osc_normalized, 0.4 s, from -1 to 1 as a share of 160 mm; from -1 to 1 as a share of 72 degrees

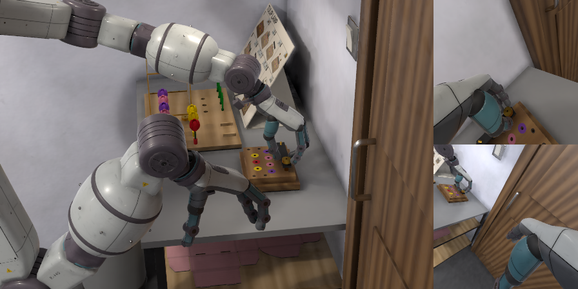R 469 -377 257, 0 0 -100, 100 0 0, 119, tips 21 -13 152, 30 130 154, 6 130 155. L 858 60 85, -1 1 -100, -82 58 1, 22, tips 21 -37 153, 34 -83 154, 8 -75 153. Base. Camera 8 -1394 1068, 36 80 -49, 90 -42 -3

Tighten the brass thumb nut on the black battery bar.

[0.000, 0.000, 0.000, 0.000, 0.000, 0.000, -1.00, 0.000, 0.000, 0.000, 0.000, 0.000, 0.000, 0.000, 0.000, 0.000, -0.018, -0.003, -0.001, 0.000, -0.001, 0.343, 0.60, 0.000, 0.007, 0.000, 0.000, 0.006, 0.000, 0.006, -0.019, 0.002, 0.000, 0.000, 0.000]
